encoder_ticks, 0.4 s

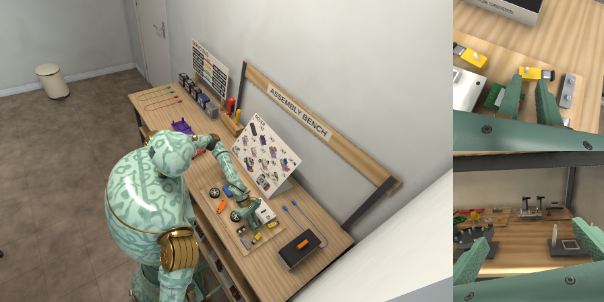R joints -19 39 -59 83 35 79 113, 208 -218 733, 96 26 -7, 27 -94 19, 110. L joints 73 18 -93 104 -148 52 16, 439 -107 929, 28 -64 -71, -92 -40 0, 20. Torso joints 355. Base. Camera 40 -531 2033, 28 61 -74, 94 -32 9
1829,2490,1381,2988,2451,2942,3338,110,2877,2254,989,3226,359,2643,2229,20,355,0,0,2048

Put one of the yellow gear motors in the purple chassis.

1829,2490,1381,2987,2451,2943,3339,110,2863,2249,991,3207,356,2626,2225,20,355,0,0,2048
